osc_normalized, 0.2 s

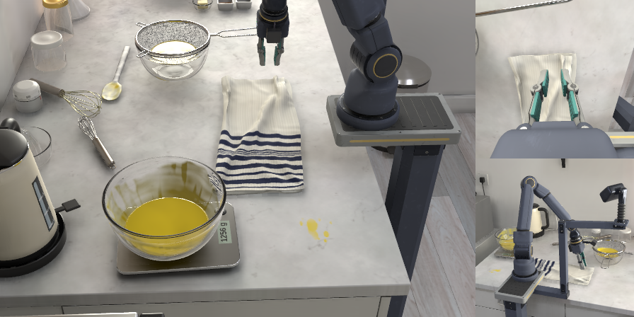R 298 -251 88, 1 -26 -97, -100 0 0, 23. Camera 441 1156 879, -4 -79 -62, -100 4 0

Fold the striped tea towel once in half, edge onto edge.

[0.040, 0.016, 0.063, 0.000, 0.000, 0.000, 0.39]
